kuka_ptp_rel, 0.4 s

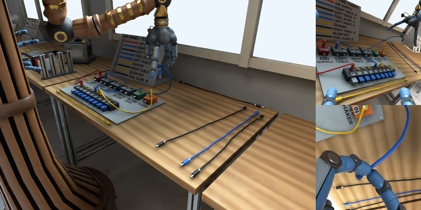R joints -80 24 108 121 -24 -110 22, 472 -317 216, 1 0 -100, 48 -88 0, 0, tips 0 -8 166, 121 0 175, 0 10 165, -127 0 172. L joints 13 -56 33 98 126 -90 34, 123 297 244, 84 -55 2, -19 -26 95, 195, tips 0 110 179, 110 0 179, 0 -109 179, -109 0 179. Torso joints 622. Camera -220 -1006 505, 63 64 -44, 72 -70 0

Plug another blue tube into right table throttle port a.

R: PTP_REL {A1 -6.65, A2 9.13, A3 4.42, A4 2.85, A5 -7.39, A6 4.61, A7 12.47}
L: PTP_REL {A1 0.03, A2 -0.08, A3 0.01, A4 0.16, A5 0.03, A6 0.03, A7 0.08}
SET_torso({t1 -0.9})
